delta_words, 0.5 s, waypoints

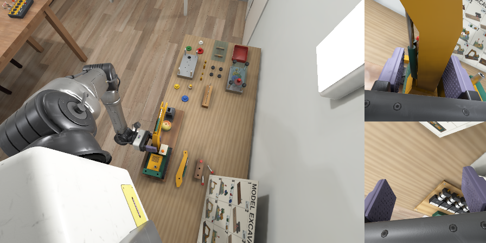R 30 727 -314, -1 100 -2, 50 -1 -86, 94. L -129 803 191, 97 0 -24, -23 -30 -93, 55. Base. Head 61 69. Camera 937, 0 93 36, 100 0 0

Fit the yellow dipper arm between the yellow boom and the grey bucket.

R right 0 tipaway 0 L left 33 up 25 away 1 ccw 4 tipleft 2 B500500500 E499500
